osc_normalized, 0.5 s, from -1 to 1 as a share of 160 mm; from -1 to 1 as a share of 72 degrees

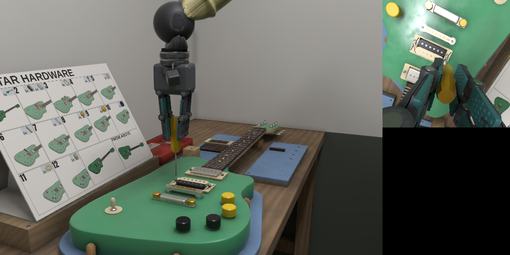R 768 -182 174, 0 0 -100, 100 3 0, 20. Base. Camera 469 568 379, 32 -92 -24, -94 -33 0

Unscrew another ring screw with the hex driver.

[0.001, 0.000, -0.055, 0.000, 0.000, 0.000, 1.00, 0.000, 0.000, 0.000]
